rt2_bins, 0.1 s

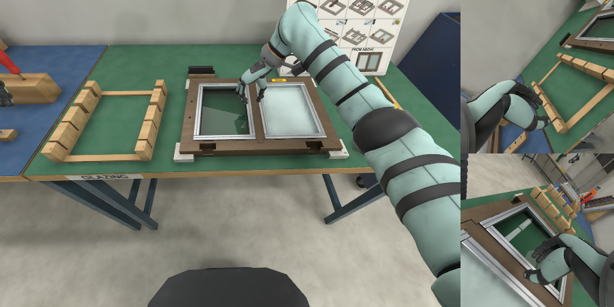R 625 -80 65, 0 -11 -99, -1 99 -11, 25, tips 13 20 105, 18 58 105, 3 58 106. L 443 403 203, 0 0 -100, -100 0 0, 24, tips 13 -21 105, 17 -58 105, 3 -58 105. Base. Camera 183 -1 431, 56 -2 -83, -3 -100 1

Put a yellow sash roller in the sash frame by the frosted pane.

0 127 125 128 129 128 124 170 128 126 128 128 130 128 128 130 128 128 128 128 128 128 128 179 128 128 128 128 128 128 128 128 128 128 128 128
